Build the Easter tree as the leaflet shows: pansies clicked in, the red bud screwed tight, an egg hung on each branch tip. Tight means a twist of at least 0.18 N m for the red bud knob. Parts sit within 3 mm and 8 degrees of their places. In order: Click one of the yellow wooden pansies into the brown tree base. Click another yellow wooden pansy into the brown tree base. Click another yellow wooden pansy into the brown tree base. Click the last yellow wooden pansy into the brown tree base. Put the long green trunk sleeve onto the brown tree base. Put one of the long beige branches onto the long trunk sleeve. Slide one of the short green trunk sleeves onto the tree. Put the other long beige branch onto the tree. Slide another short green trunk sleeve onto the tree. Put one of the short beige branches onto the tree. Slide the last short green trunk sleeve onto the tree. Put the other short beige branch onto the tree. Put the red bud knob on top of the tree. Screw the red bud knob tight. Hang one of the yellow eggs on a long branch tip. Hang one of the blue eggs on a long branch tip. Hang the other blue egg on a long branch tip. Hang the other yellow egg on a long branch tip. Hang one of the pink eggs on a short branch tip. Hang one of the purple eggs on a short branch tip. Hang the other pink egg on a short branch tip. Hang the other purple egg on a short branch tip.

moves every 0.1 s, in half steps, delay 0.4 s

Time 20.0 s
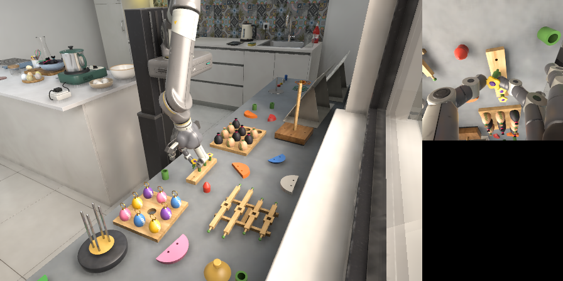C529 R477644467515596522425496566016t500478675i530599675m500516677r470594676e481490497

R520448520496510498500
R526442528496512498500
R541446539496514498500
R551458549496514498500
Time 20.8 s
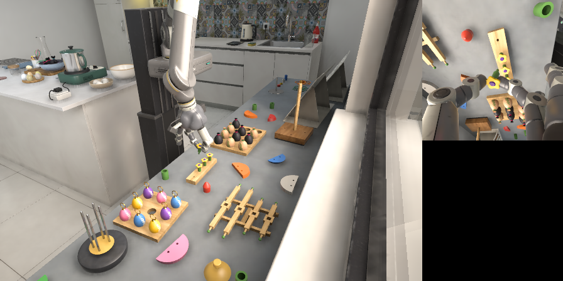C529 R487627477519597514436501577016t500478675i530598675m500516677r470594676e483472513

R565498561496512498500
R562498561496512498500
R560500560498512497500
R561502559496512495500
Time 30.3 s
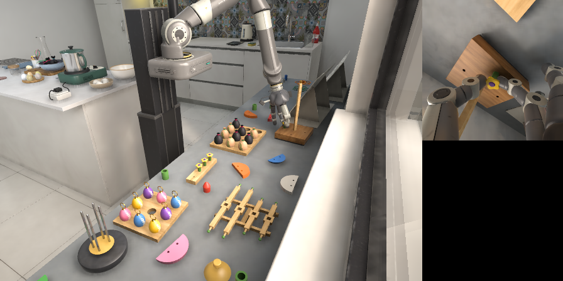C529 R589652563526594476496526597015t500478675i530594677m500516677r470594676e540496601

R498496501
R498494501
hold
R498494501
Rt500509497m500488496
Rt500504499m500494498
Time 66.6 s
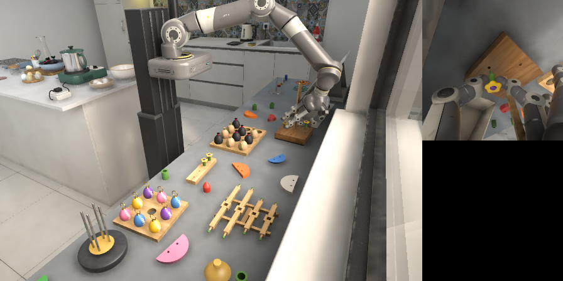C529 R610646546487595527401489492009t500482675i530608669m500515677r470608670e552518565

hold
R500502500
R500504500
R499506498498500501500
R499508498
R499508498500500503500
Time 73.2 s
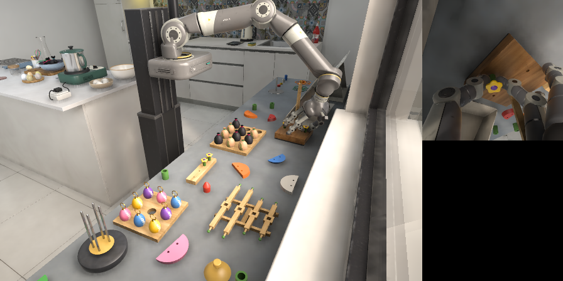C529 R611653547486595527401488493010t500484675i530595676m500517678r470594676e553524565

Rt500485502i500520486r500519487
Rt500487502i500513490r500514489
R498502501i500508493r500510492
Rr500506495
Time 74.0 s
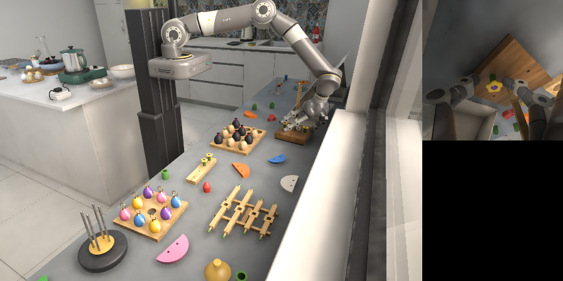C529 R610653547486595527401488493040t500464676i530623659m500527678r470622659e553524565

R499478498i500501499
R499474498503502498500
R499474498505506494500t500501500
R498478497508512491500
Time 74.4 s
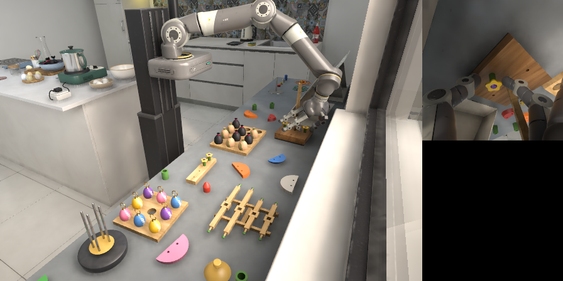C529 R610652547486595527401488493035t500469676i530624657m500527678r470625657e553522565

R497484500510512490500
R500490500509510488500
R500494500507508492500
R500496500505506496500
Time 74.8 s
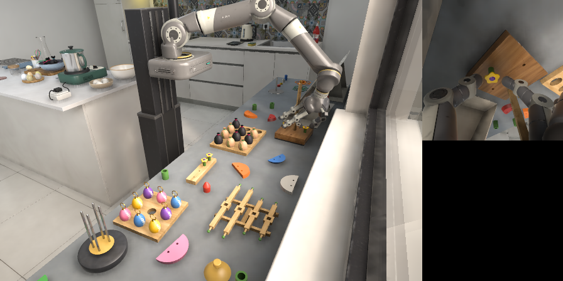C529 R610646547490595530400491496033t500470676i530625657m500527678r470625657e551516564

hold
hold
R500498500502502499500t500506500m500495500
R500498497502504496500
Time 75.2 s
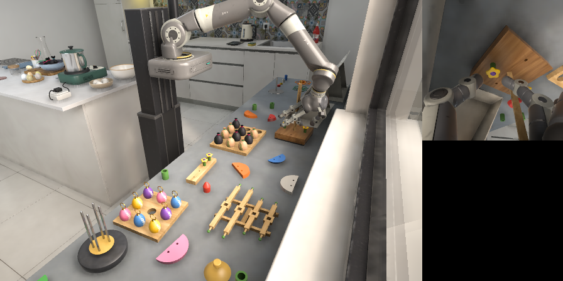C529 R610644547499593536400498503033t500471676i530625657m500527678r470625657e549512561

R502500496504506495500
R502500496505510494500t500506500m500495500
R505500496506512491500t500506500m500495500
R504500499506512491500t500506500
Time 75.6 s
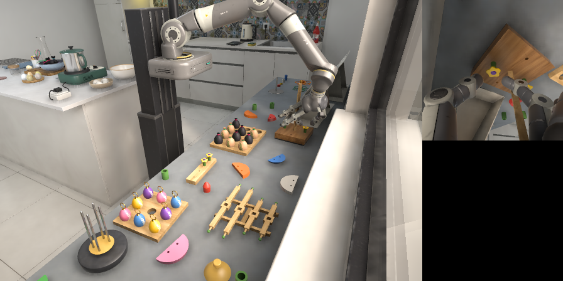C529 R611644547501593537400500505027t500474676i530625657m500524678r470625657e549511560

R502504499505508494500t500506500m500495500
R500508497503506498500t500506500m500495500
R500508500502502499500t500506500
Rt500506500m500495500
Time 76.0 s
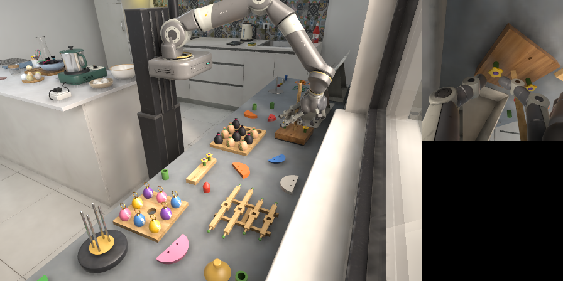C529 R611644546509591540401504512017t500479676i530625657m500519678r470625657e548510557

R500504500t500506500m500495500
R499506498m500495500
R499508498m500495500
R500508500m500499500
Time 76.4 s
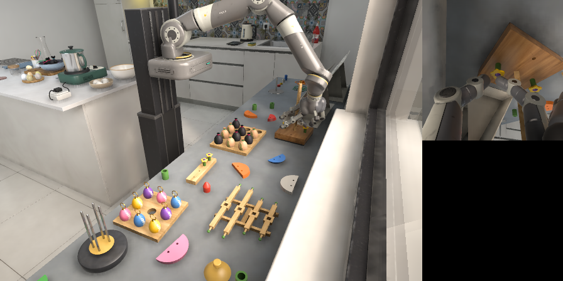C529 R612645546512590541401506515005t500486676i530625657m500514678r470625657e548510555

R502510499t500505498i500498502m500494498r500498502
R502514499t500511495i500493506m500486494r500493506
Rt500516492m500478489r500493506
Ri500492506m500478489r500492506
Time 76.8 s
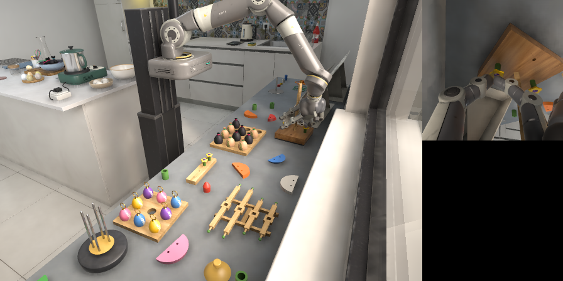C529 R612646546512590541401506515000t500490676i530625657m500510678r470625657e548511555

Ri500492506m500478490r500492506
Rt500514493i500492506r500492506
Ri500492505r500492505
Ri500492505r500492505
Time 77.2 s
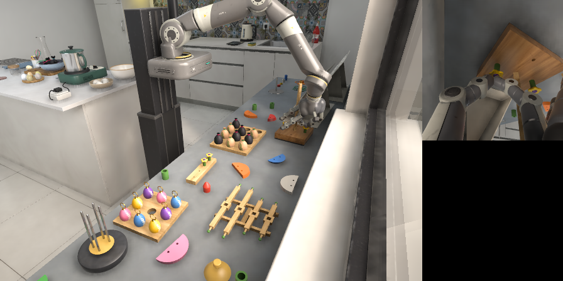C529 R611646546512590541401506515000t500492675i530619662m500509677r470619662e548511555

Ri500492505r500492505
R502506499i500492505r500492505
R502500499i500492504r500492504
R502496499
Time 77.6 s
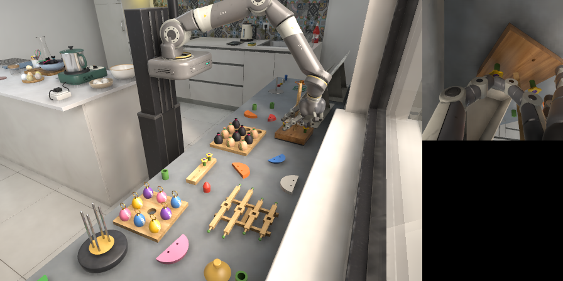C529 R611646546512590541401506515000t500492675i530609669m500509676r470609669e548511555

R502494499i500496502
R500494500i500496502r500496502
hold
Ri500497501
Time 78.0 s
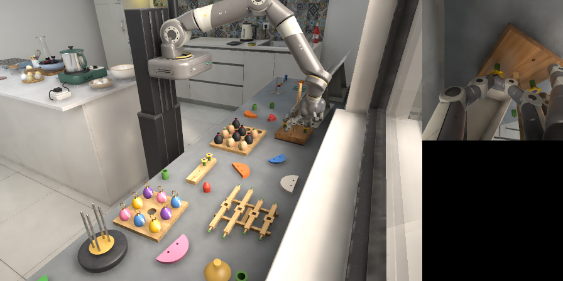C529 R612646546512590541401506515000t500492675i530599675m500509677r470599675e548511555

hold
hold
R497498500t500505496i500508496m500488494r500508496
R497498500500496503500t500490499i500517491m500505499r500517491
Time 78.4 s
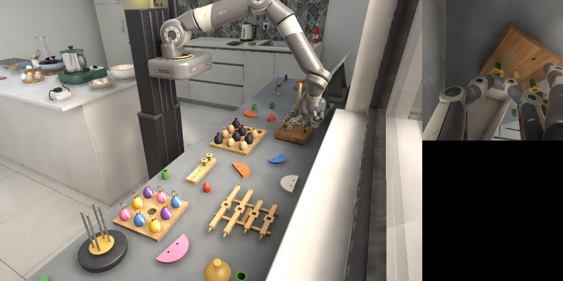C529 R612645546512590541401506515000t500492675i530595676m500509677r470595676e548510555

R498500501498492507500t500485500i500527483m500517501r500527482
R497502502497490510500t500484501i500522485m500519502
R494502502496486511500t500484501i500515488
R494504502494486512500i500507494r500507494
R497514502496490508500
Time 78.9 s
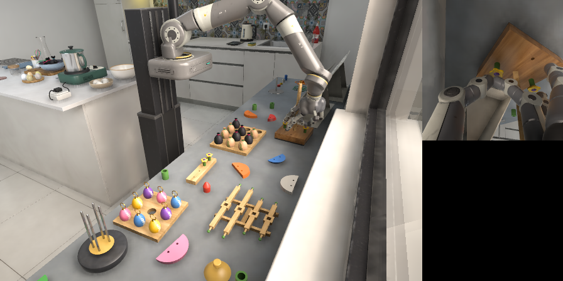C529 R611645546509591541401504512004t500486675i530609669m500513676r470610669e548511556

R498520501498496504500
R499518498
R500514500
R501510502
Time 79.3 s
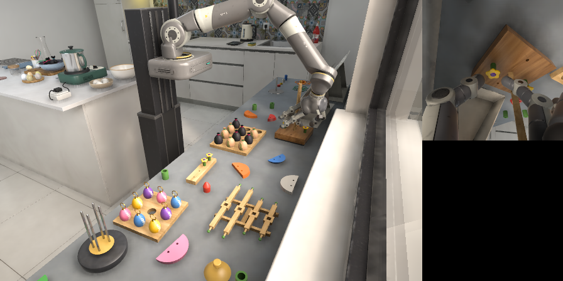C529 R610646546499592538400497504032t500472676i530624657m500527678r470623658e550515559

R501506502
hold
hold
hold
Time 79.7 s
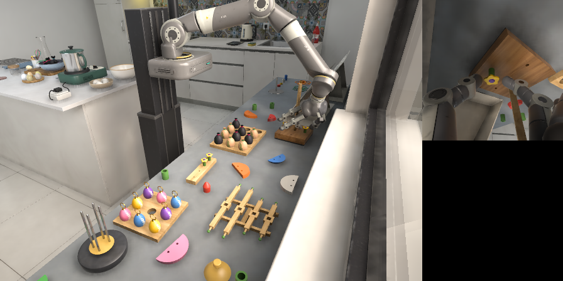C529 R610650546497593538400496503034t500470676i530625657m500528678r470624657e551518559

Rt500504500m500495500
hold
Rt500504500m500495500
Rt500504500m500495500
Rt500504500m500495500
Rt500504501m500499500
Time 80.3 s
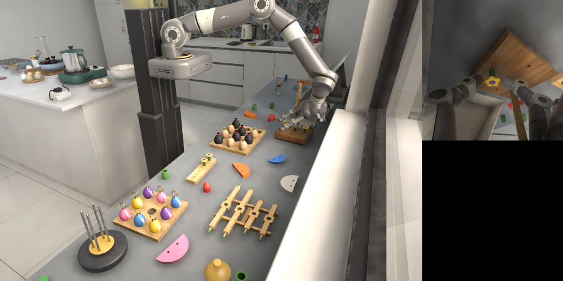C529 R610650547498593538400496503031t500471676i530625657m500526678r470624657e551518559

Rt500499500i500498501m500498499r500499501
Rt500499500i500497503r500498502
Ri500497503r500497503
Rr500497503
Rt500501499i500498502
hold
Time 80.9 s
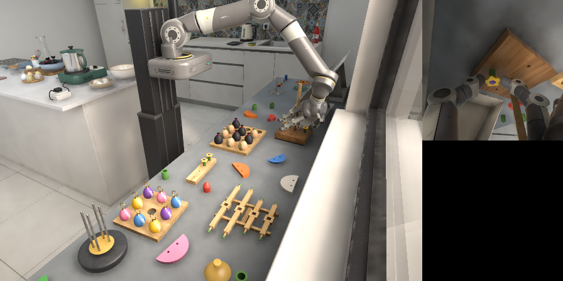C529 R610650547497593538400496503025t500474676i530623658m500522678r470623658e551518559

Rr500499501
Ri500500499
R500498500
R500496500r500501499
R500494500
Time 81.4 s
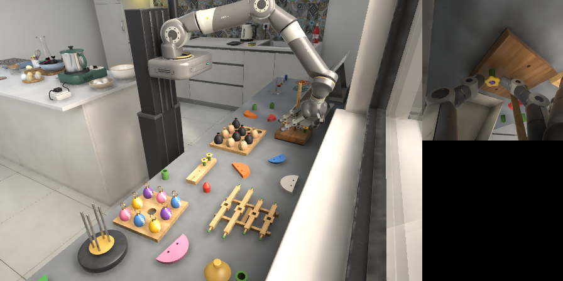C529 R610650547497593538400496503025t500474676i530621660m500522678r470621660e551518559

hold
Rr500499500
hold
R500498500r500499501
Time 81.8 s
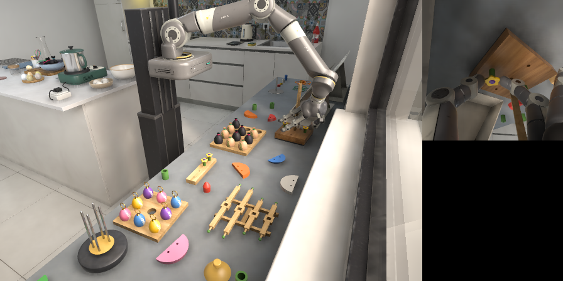C529 R610650547498593538400496503024t500474675i530617664m500522678r470621660e551518559

hold
hold
hold
Rt500499500i500503498m500499499
Rt500497501m500503500r500502498
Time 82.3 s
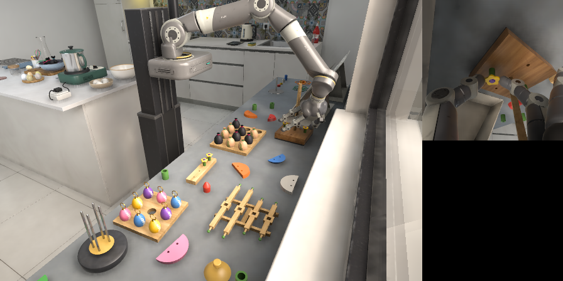C529 R610649547498593538400496503024t500474675i530616664m500522678r470621660e551517559

Rt500495500i500505496m500507500r500504497
Rt500495500i500506495m500508500r500504496
Rt500496500i500506495
Rm500503500
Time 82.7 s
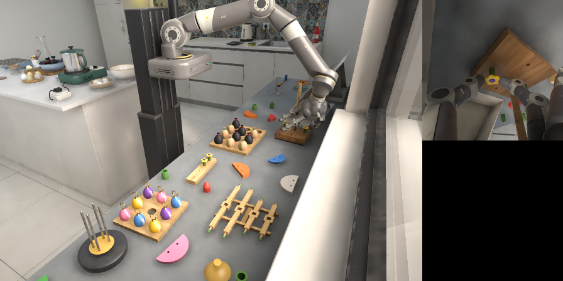C529 R610649547497593538400496503025t500474675i530618663m500522678r470620661e551517559

R497496500
R497490500
R498478497
R495464494
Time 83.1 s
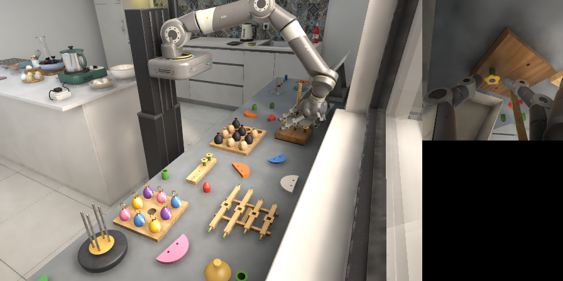C529 R610649547498593538400496503037t500469676i530624658m500529678r470624657e551517559

R485458483
R469462465500504503500
R456468450498506504500
R448474439498506504500
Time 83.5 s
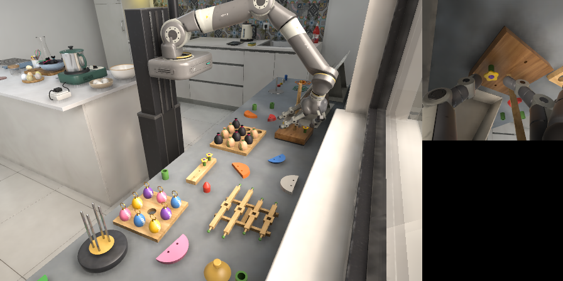C529 R609643546498593538400496503037t500469676i530625657m500530678r470624657e549513559

R443478436498508504500
R439482438498508504500
R436486443498508504500
R429490451498508504500
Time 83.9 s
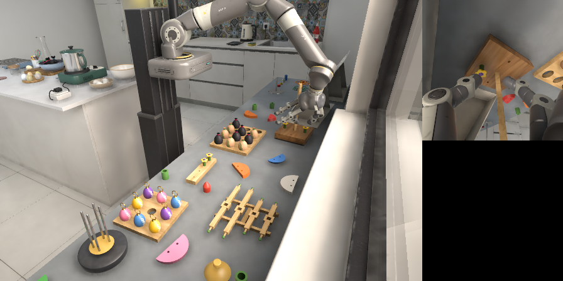C529 R600637536497593536400495507037t500469676i530625657m500530678r470624657e546505556

R420494459497508502500e477466479
R418496466497510502500
R419498471497510502500
R419500471497508502500
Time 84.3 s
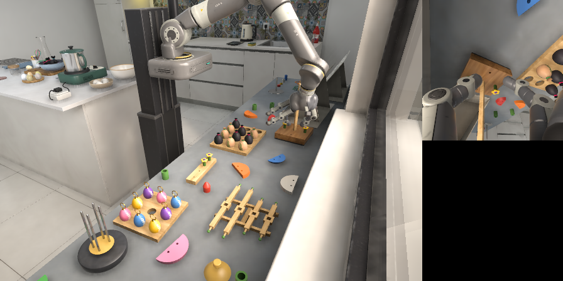C529 R586634524498594535401493513037t500469676i530625657m500530678r470624657e542499551

R420500472498508501500
R419502471498508501500
R419500471497510502500
R417500472498510504500
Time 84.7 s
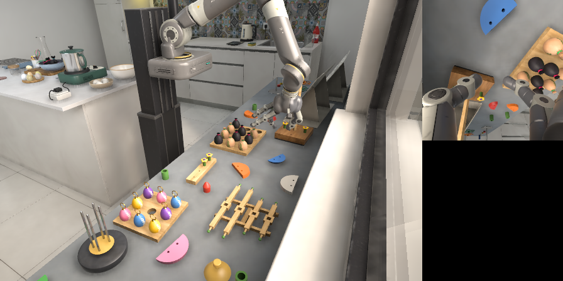C529 R567634517500594533402492521037t500469676i530625657m500530678r470624657e536491548

R417500472500508503500
R415502469498508501500
R415502468497510502500
R416500470497510502500
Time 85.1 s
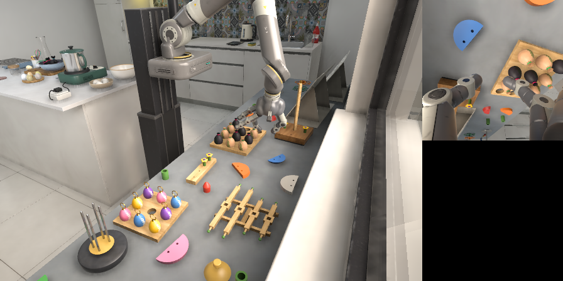C529 R547634510501595532405492529037t500469676i530625657m500530678r470624657e532487543

R416498470498508501500
R416498470498508501500
R416500470498510501500
R417502472497510502500
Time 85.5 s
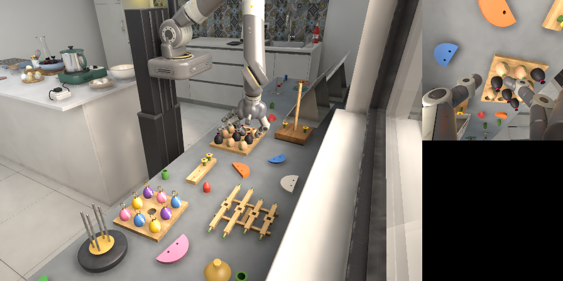C529 R530634504503595530407492535037t500469676i530625657m500530678r470624657e526485536

R418506473497508502500
R419512471498506501500
R424522471498506501500
R434532474
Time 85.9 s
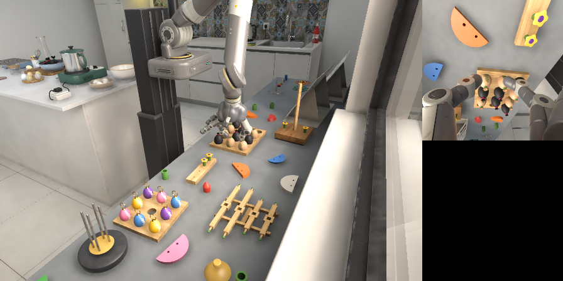C529 R512634498504596528409492541037t500469676i530625657m500530678r470624657e520483529

R447536479
R455536483
R463532487
R473528490
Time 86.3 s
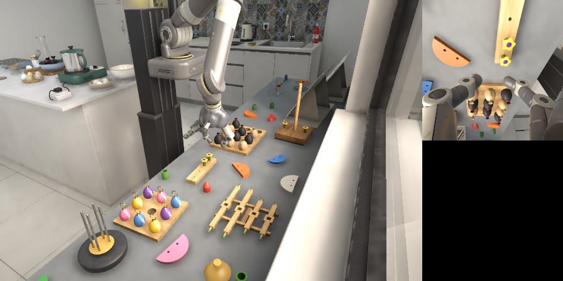C529 R495639492505596527411492545037t500469676i530625657m500530678r470624657e515487518

R481522491
R488514494
R492506499
hold
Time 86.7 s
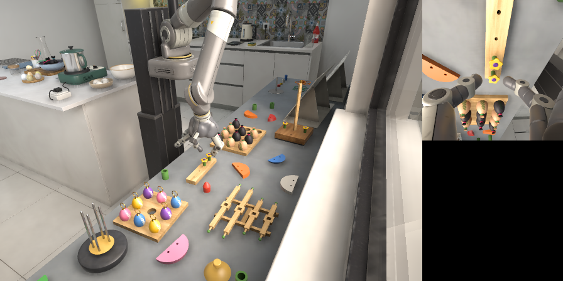C529 R487646489505596527411492545037t500469676i530625657m500530678r470624657e512494511

hold
hold
R500502500
R500506500
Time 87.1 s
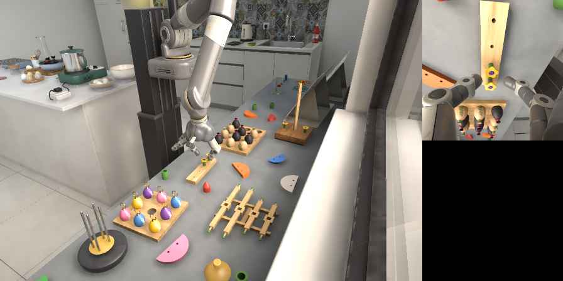C529 R485648488505596527411492545037t500469676i530625657m500530678r470624657e511496509

R502512499
R502516499
R502520499
R499522498
R499522498
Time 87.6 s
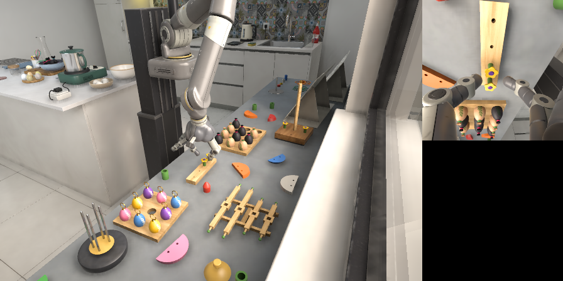C529 R485650488505596527411492545037t500469676i530625657m500530678r470624657e511497508

R500518500
R501516502
R503512500
R502510499
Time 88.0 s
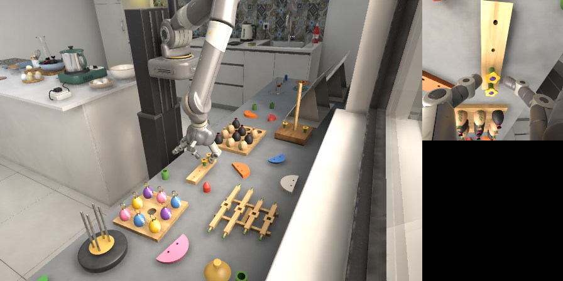C529 R485654488505596527411492545037t500469676i530625657m500530678r470624657e512501506

R500508500
R500506500
hold
hold
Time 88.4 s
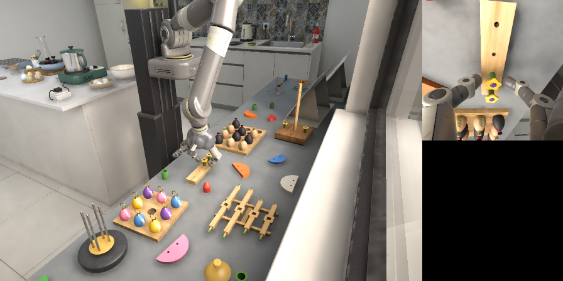C529 R485657488505596527411492545037t500469676i530625657m500530678r470624657e512503505

R498500501
hold
hold
Rt500503500m500496500
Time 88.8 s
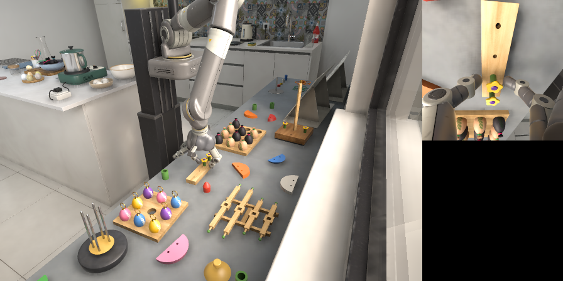C529 R485658488505596527411492545037t500469676i530625657m500530678r470624657e512504504

R500500503t500501500i500499501m500499500r500499501
Rt500503500i500500499m500497500r500501500
Rt500501500i500499501m500499500r500499501
Rr500498502
Ri500502498m500499500r500499501
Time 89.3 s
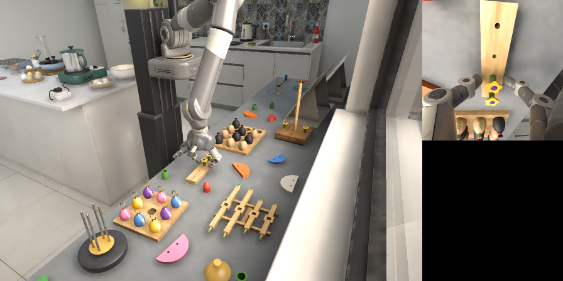C529 R485658488505596527411492545034t500470676i530625657m500528678r470624657e512504504

Ri500501499r500499501
Ri500501499m500499500r500501500
Rt500503500i500502498m500497500r500501499
Rt500504500m500496500
Rt500504500m500496500
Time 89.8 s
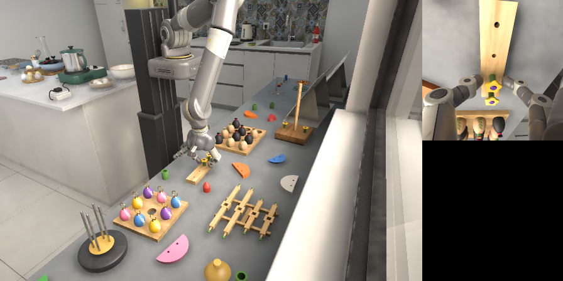C529 R485658488505596527411492545032t500471676i530622659m500526678r470624658e512504504

Rt500504500m500496500
Rt500504500m500499500
Rt500504500m500501500
Rt500504500
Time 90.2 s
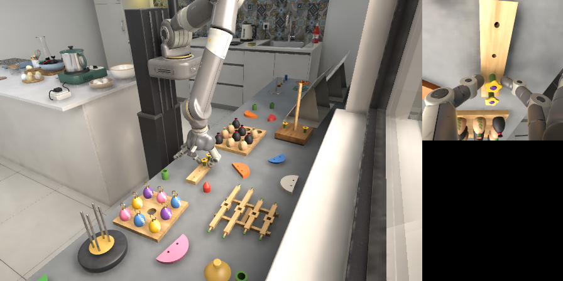C529 R485658488505596527411492545026t500474676i530622660m500523678r470622660e512504504

Rt500504500
Rt500504500
Rt500504500
Rt500501500m500498500
Rt500502499i500501499m500494498r500502498
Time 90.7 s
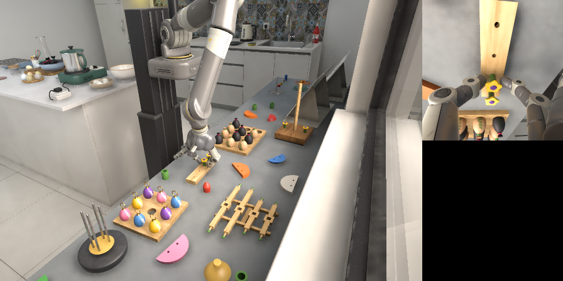C529 R485658488505596527411492545021t500479675i530621660m500524678r470621660e512504504

Rt500505498i500497502m500489497r500497502
Ri500493505m500490497r500493505
Ri500492506r500492506
Ri500495504m500497499r500495503
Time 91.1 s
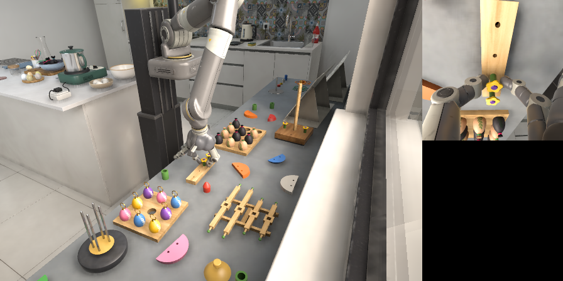C529 R485658488505596527411492545019t500481676i530621660m500523678r470621660e512504504

Rt500502500i500501499m500500501r500501499
Ri500505497r500505496
Ri500505496m500499500r500508494
Ri500506496m500497499
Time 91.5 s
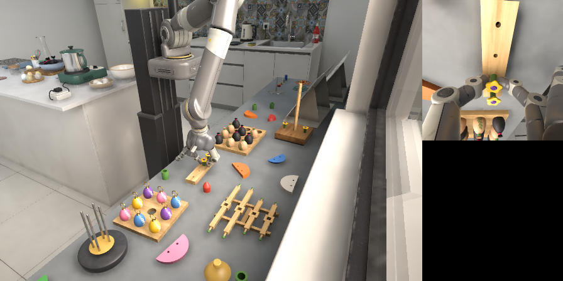C529 R485658488505596527411492545012t500482675i530610669m500517676r470609669e512504504

Rt500503499i500503498r500508494
Ri500499500
Ri500499500r500507495
R498498501i500501499
